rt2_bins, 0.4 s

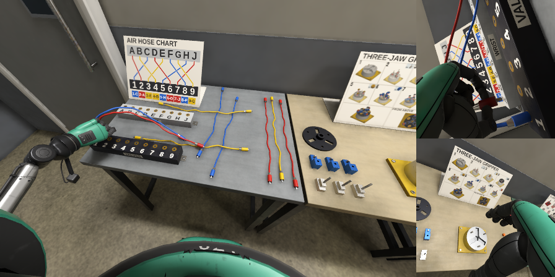R 296 -501 492, 1 0 -100, 86 -51 1, 96, tips 15 -12 123, 21 106 124, 4 106 125, -13 107 122, -28 104 102. L 482 453 95, 79 42 -46, -47 88 0, 3, tips 18 -33 107, 20 -57 109, 7 -45 62, -10 -44 56, -22 -42 51. Base. Head 5 48. Camera 101 7 551, 62 6 -78, 8 -100 0

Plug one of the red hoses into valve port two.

0 128 128 128 128 128 128 0 128 128 128 128 128 128 128 128 128 128 128 128 128 128 128 128 128 128 128 128 128 255 128 128 128 128 128 128 128 128 128 128 128 128 128 128 128 128 128 128 128 128
